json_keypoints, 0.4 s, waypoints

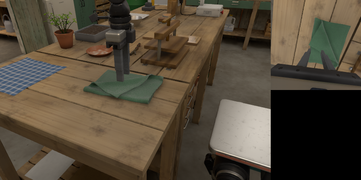R 601 196 939, 0 0 -100, 13 -99 0, 46. Camera 265 761 1280, 39 -76 -53, -90 -44 -2
{"arm": {"points": [601.8, 196.1, 1058.8, 597.0, 228.7, 938.9, 605.6, 163.8, 938.8]}}

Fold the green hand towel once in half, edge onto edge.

{"arm": {"points": [630.9, 248.5, 1066.2, 617.0, 278.1, 946.2, 645.2, 219.0, 946.2]}}
